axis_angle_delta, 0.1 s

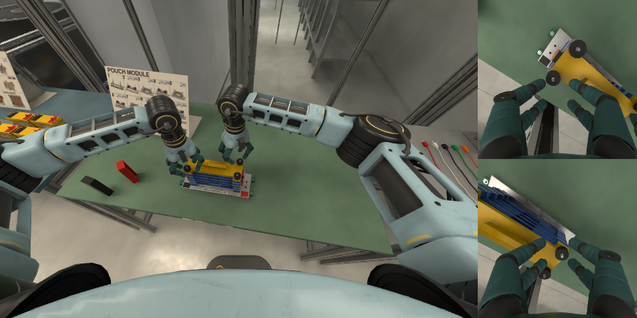R 472 11 161, 0 -1 -100, 45 -89 1, 32, tips 19 -24 131, 19 24 131, -19 25 131, -19 -25 131. L 420 174 162, -1 0 -100, 47 -88 0, 33, tips 19 25 132, 19 -25 131, -19 -24 131, -19 24 131. Base. Head 0 54. Camera 127 2 622, 58 0 -81, 0 -100 0

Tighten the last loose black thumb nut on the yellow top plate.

right position: 0.1 0.2 -1.5; rotation: 0.02 0.00 1.00 26.0; gripper: 3.2; index: 0.0 0.0 0.0; middle: 0.0 0.0 0.0; ring: 0.0 0.0 0.0
left position: -0.1 -0.2 -1.6; rotation: 0.02 0.00 1.00 25.0; gripper: 3.3; thumb: 0.0 0.0 0.0; index: 0.0 0.0 0.0; middle: 0.0 -0.1 0.0; ring: 0.0 0.0 0.0
base: 0.0 0.0 0.0
